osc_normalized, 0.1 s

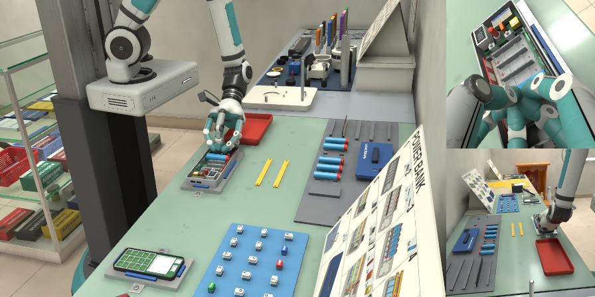R 395 -69 804, 14 -78 -62, -11 61 -79, 0, tips 0 -9 142, 14 -5 145, 4 0 138, -5 1 139, -14 -6 144. Base. Camera 972 -1015 1343, -46 77 -44, 87 48 -7

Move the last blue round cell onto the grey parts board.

[0.001, 0.000, 0.024, 0.000, 0.000, 0.000, 1.00, 0.000, -0.068, 0.034, 0.069, -0.025, 0.050, 0.044, 0.063, 0.044, -0.044, 0.063, 0.044, -0.075, -0.025, 0.050, 0.000, 0.000, 0.000]
